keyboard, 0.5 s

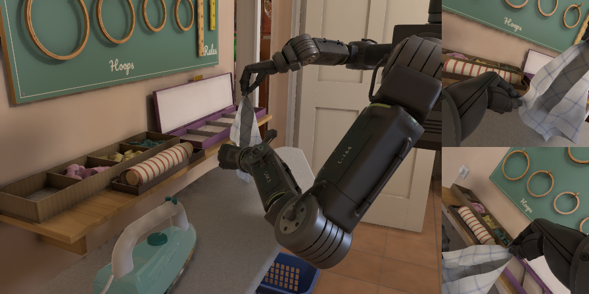R 72 187 1112, -41 91 5, -91 -41 10, 0, tips 12 38 104, 15 44 106, 2 39 105, -11 39 102, -23 40 91. L 34 346 1011, 12 45 88, 94 22 -24, 0, tips 13 -38 104, 19 -44 106, 3 -38 105, -11 -39 102, -23 -39 92. Base. Camera 1366, 0 30 95, 100 0 0

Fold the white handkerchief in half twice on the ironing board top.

R> a7 f11 w15 e1 l2 L> a24 r23 s9 k13 e4 j8
